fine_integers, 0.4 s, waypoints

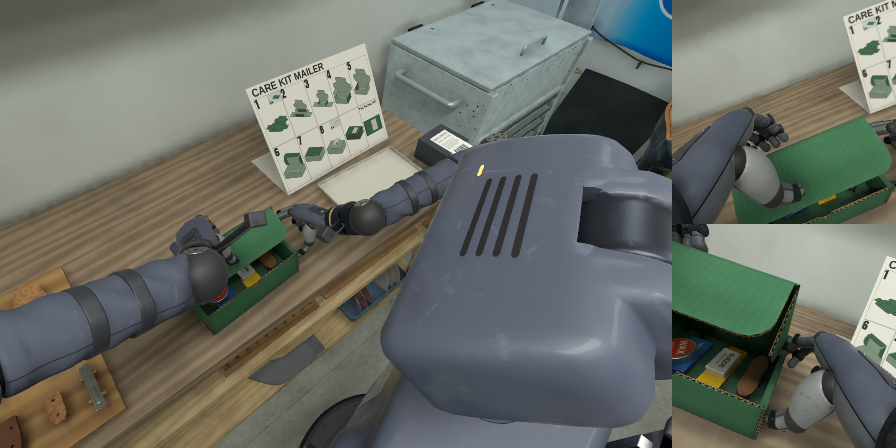R 495 -126 895, 25 41 -88, 96 -2 27, 66, tips 13 8 124, 27 93 125, 6 87 125, -9 41 65, -21 39 58. L 500 22 1014, 16 -37 -91, -98 3 -18, 56, tips 15 -11 124, 21 -81 125, 4 -81 125, -12 -83 122, -28 -84 109. Base. Camera 83 173 1578, 42 -47 -78, -72 -70 4
49515,-12616,89515,-20499,-21202,-7355,6648,1273,819,12410,2716,9268,12473,637,8666,12547,-949,4052,6459,-2120,3920,5832,50028,2204,101417,20108,-21468,5892,5569,1506,-1073,12423,2064,-8144,12490,406,-8141,12526,-1208,-8251,12160,-2758,-8396,10937,0,0,0

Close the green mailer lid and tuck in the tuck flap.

49595,-12670,88423,-20580,-20991,-6821,6480,1551,730,12441,2414,8638,12528,631,8623,12554,-951,4050,6466,-2099,3922,5841,50543,2112,97412,20207,-22523,8316,5347,1493,-1348,12422,2065,-8160,12492,403,-8212,12514,-1212,-8257,12158,-2768,-8396,10936,6,1,1
